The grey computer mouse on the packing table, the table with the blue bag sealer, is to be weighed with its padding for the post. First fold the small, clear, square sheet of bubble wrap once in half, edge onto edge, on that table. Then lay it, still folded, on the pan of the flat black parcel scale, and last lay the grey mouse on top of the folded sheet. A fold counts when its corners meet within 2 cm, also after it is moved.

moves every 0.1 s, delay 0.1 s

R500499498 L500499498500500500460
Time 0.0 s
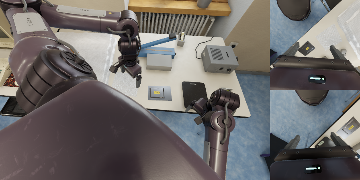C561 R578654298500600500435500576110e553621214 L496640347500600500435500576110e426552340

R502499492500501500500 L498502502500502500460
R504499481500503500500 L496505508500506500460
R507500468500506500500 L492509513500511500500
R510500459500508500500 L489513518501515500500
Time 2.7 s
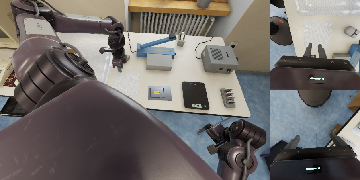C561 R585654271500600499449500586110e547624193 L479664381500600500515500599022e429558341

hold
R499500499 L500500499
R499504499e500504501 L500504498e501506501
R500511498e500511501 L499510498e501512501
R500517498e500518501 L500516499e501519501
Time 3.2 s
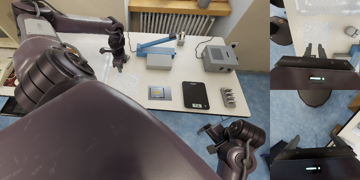C561 R585654271500600500449500586110e547624193 L479665381500600500515500599022e429558341

R500522499e500521501 L500521499e502524501
R500525499e500521500 L500524499e502525501
R500522499e500520500 L500522499e502523501
R500519498e500519501 L500518499e501522500
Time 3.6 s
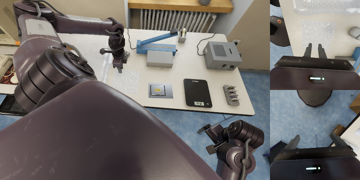C561 R585656271500600499449501586110e547624193 L479666381500600500515500599022e429559341

R500518498e501519501 L500517498e501521500
R499518499e501520501 L499518498e501521501
R500519499e501520501 L500519499e501521501
R500520499e501520501 L500519499e501522501
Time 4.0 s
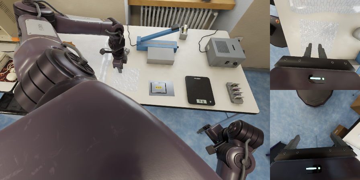C561 R585656271500600500449500586110e547624193 L479666381500600500515500599022e429559341

R500519499e501520501 L500518499e501522500
R500518499e501520501 L499517498e501521500
R500515499e501520502 L500515498e500519500
R500510499e501518502 L500510499e500515500
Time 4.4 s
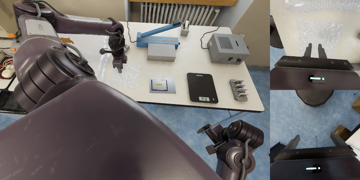C561 R585655271500600499449501586110e547623193 L479666381500600500515500599022e429558341

R500504499e501509502
Re501501501
hold
hold
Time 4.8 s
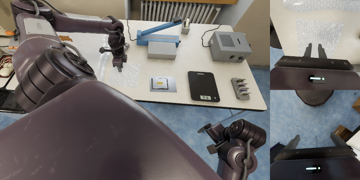C561 R585654272500600500449500586110e547624193 L479664381500600500515500599022e429558341

hold
L507511504
L513522509
R500500499 L512524509500499500500
L507520505
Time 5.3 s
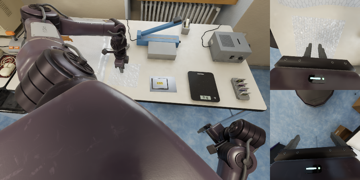C561 R585654272500600499449501586110e547624193 L483671384500600500515500599022e434566343

L503515501
L500511499
L499506499
hold
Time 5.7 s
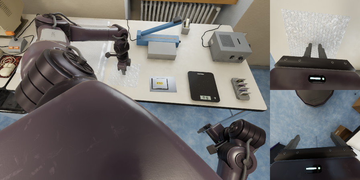C561 R585654271500600499449500586110e547624193 L484677385500600500514500599022e436570343

hold
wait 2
L500500499
L500502499
L500504499
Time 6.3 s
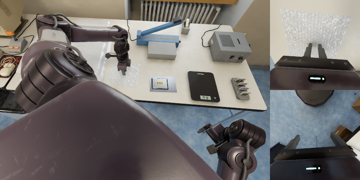C561 R585654271500600499449501586110e547624193 L484678385500600500514500599022e436570343

L500504499
L500504498
L500499499
hold
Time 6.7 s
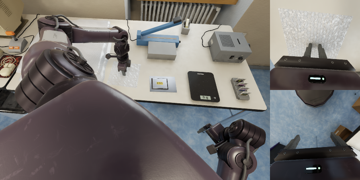C561 R585654272500600500449500586110e547624194 L484679386500600500514500599022e437571343

L500499499
L500499498
hold
hold
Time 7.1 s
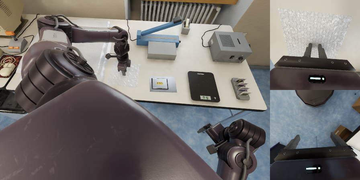C561 R585654271500600499449500586110e547624193 L484679385500600500514500599022e437570343

hold
L500500498
L500502498
L500504498
L500505498500500500490
L500504498500500500490
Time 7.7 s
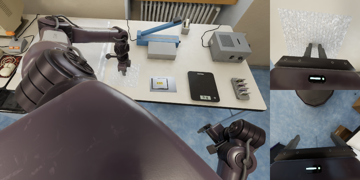C561 R585654272500600500449500586110e547624194 L484679386500600500514500599022e437571344

L500504498500500500490
L499504499500500500492
L499504499500500500494
L499503498500500500494
L499503498500500500494
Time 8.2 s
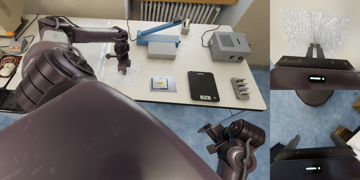C561 R585654272500600500449500586110e547624194 L484679386500600500514500599012e437571344

hold
L500504498500501500495
hold
L499503498
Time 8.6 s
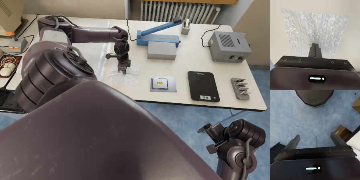C561 R585654272500600500449500586110e547624194 L484679386500600500515500599002e437571343

hold
hold
hold
L499488498
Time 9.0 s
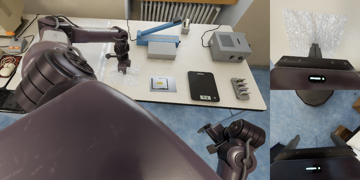C561 R585654272500600499449500586110e547624194 L484679386500600500515500599002e437571343

L499475497500499501500
L499461499
L500453498500500500500
L500454498
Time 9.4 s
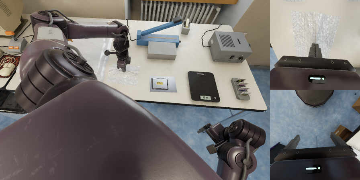C561 R585654271500600499449501586110e547624193 L484666385500600500514500599002e432562342

L500462499
L500472499
L500480499
L500489499
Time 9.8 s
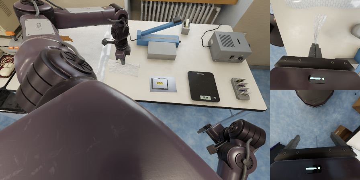C561 R585654271500600499449501586110e547624193 L484651385500600500514500599002e430557342

hold
hold
hold
hold
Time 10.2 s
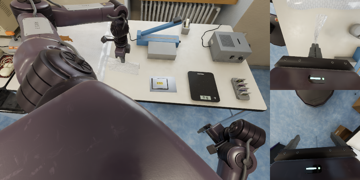C561 R585654271500600499449501586110e547624193 L484650385500600500514500599002e430557342

hold
hold
hold
L498507490
L496516480
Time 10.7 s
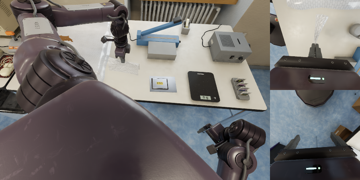C561 R585654271500600499449501586110e547624193 L484651383500600500514500599002e429556342

L494518468503501499500
L494517460507501499500
L494514461512500498500
L495513468515500497500
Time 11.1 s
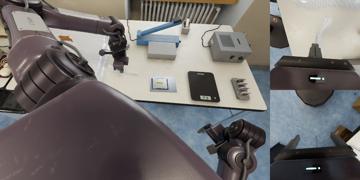C561 R585654271500600499449500586110e547624193 L482659369501599510515490598002e424548338

L496516472517500497500
L496520474517500497500
L497522477513500497500
L497521482509500498500
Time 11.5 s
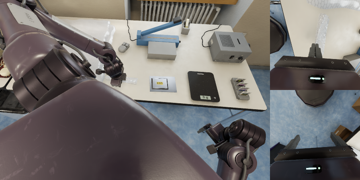C561 R585654272500600499449501586110e547624193 L480668357505594533514467593002e423546338

L498519486
L499515491501500499521
L500508495
hold
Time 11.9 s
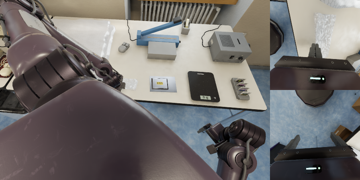C561 R585654272500600499449501586110e547624193 L479675353506593537513463592002e424551338

hold
L499499499
hold
hold
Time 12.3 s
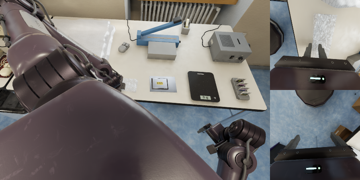C561 R585654272500600499449500586110e547624193 L479675353506593536514463592023e424551338

L500497499497500501500
L500494498494500501500
L500492498491500502500
L500490497488500502500
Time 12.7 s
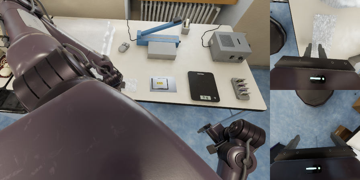C561 R585654272500600499449500586110e547624193 L479673353504596528514472595023e424550338

L499489497486500502500
L499489497486500502500
L500490497488500502500
L500491497490500502500
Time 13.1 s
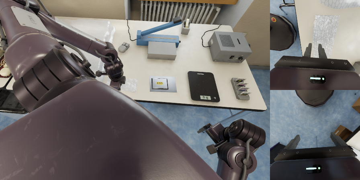C561 R585654272500600499449501586110e547624193 L479669352502600508515492599023e423548338

L500493497493500502500
L500495498495500501500
hold
hold
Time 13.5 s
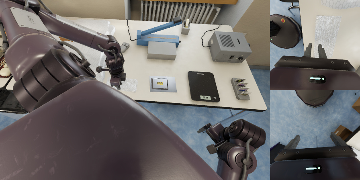C561 R585654272500600499449500586110e547624193 L479667351500600500515500599023e424548338

hold
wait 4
L501515498500500500493
L502530498
L502529497
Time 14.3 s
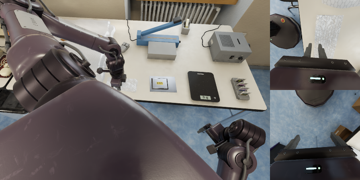C561 R585654272500600499449500586110e547624193 L480674351500600500515500599023e425554339

L501519498
L501508498
L501501498
hold
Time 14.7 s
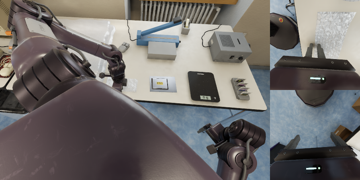C561 R585654272500600500449500586110e547624193 L480679351500600500515500599016e426558340

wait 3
L500500499
hold
L500501499
hold
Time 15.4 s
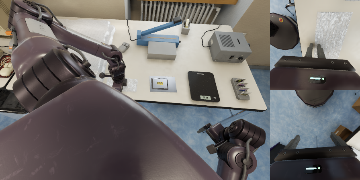C561 R585654272500600499449500586110e547624193 L480679351500600500515500599015e426558340

L500502499
L500502502500498500500
L500502504500497500500
L500502505500496500500
L500502505500496500500
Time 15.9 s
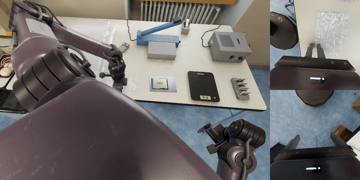C561 R585654272500600500449500586110e547624194 L480679353500600500512500599015e427558340

hold
hold
hold
hold
L500502499500500500485
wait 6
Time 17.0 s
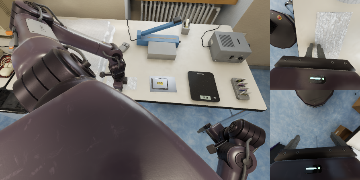C561 R585654272500600499449500586110e547624194 L480679354500600500509500600015e427559340

hold
hold
L499503498
hold
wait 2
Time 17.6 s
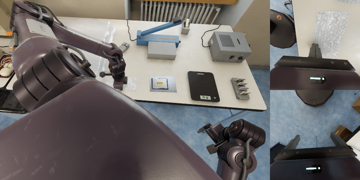C561 R585654272500600499449500586110e547624194 L480679354500600500509500600001e427559340

hold
L499496499
L499493498500500500519
L500492498
L500493498
L500495498
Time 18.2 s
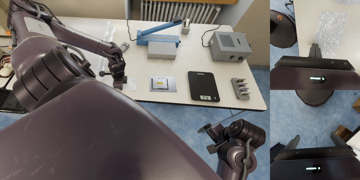C561 R585654272500600499449501586110e547624193 L480676353500600500509500600006e426556339

hold
hold
hold
L511499493
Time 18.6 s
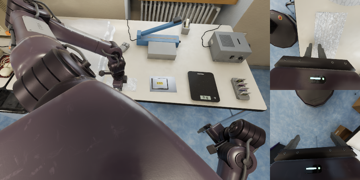C561 R585654272500600499449501586110e547624193 L480676353500600500509500600020e426556339

L521499486500500501500
L522499486
L517501489
L509505493
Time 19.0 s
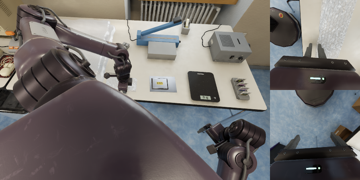C561 R585654272500600499449500586110e547624193 L488676349500600500509500600020e428561340

L502507497
L499505499
hold
hold
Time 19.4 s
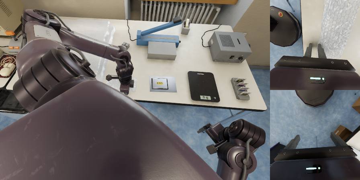C561 R585654272500600499449501586110e547624193 L489678348499600500509500600020e430565341

hold
L500499501
L500499503
L501499504
L501499504
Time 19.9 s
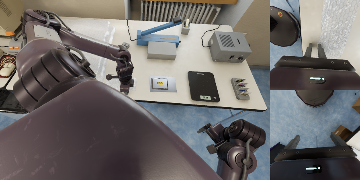C561 R585654272500600499449501586110e547624193 L489678350499600500509500600020e430565341

L500499504
L500499503
L500499501
L500499500
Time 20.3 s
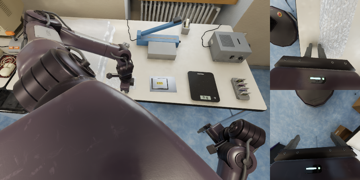C561 R585654272500600499449501586110e547624193 L490678351499600500509500600020e430565341

hold
hold
L496492500500498500500
L490485502500496500500
L483489506500495500500
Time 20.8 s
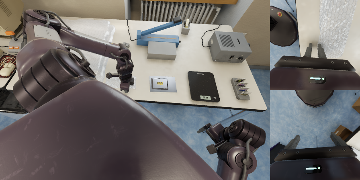C561 R585654271500600499449501586110e547624193 L488676352499600500507500600020e428562340

L480497507500494499500
L482504506500494499500
L488508504500496500500
L494509501500498500500
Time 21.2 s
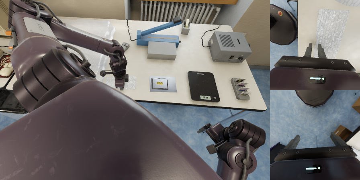C561 R585654272500600499449501586110e547624193 L481676355500600500498500600020e426557340

L499507499500499500500
L499504499
hold
hold
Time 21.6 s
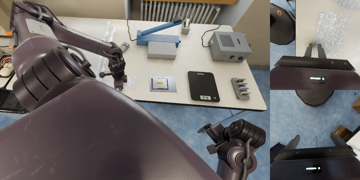C561 R585654272500600499449500586110e547624193 L480679355500600500497500600020e427559340

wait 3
L500501499
L500502499
L500503499500500500481
hold
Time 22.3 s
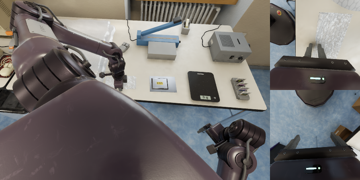C561 R585654272500600500449500586110e547624194 L480679356500600500497500600019e427559340

L500502499
hold
hold
hold
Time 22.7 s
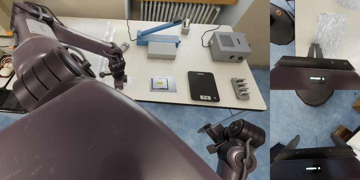C561 R585654272500600499449501586110e547624194 L480679356500600500497500600002e427559340

hold
hold
hold
hold
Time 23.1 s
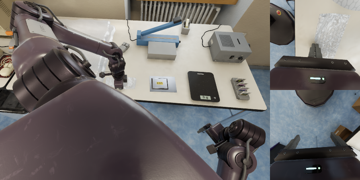C561 R585654272500600499449500586110e547624194 L480679356500600500497500600002e427559340

hold
hold
hold
hold
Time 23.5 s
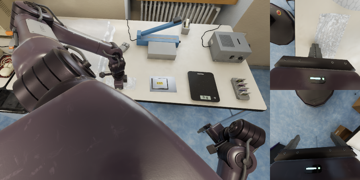C561 R585654272500600499449500586110e547624193 L480679356500600500497500600002e427559340

hold
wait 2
L500488500
L499474502
L499461505
